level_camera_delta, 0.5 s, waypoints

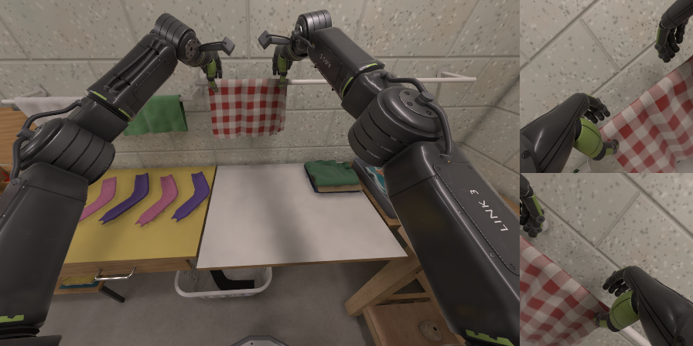R 64 137 671, -9 89 44, -18 -45 87, 46, tips 15 16 125, 21 77 125, 4 78 125, -13 78 122, -27 80 110. L -144 142 644, 4 88 48, -7 48 -87, 46, tips 15 -17 124, 21 -77 125, 4 -78 125, -13 -78 121, -28 -80 110. Base. Head 0 40. Camera 600, 0 64 76, 100 0 0

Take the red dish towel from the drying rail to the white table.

R501505492500499501478t500513499i500489500m500488500r500488500l500490500 L500502502501499500480t500489500i500512500m500512500r500512500l500511500 B500500500 E500500
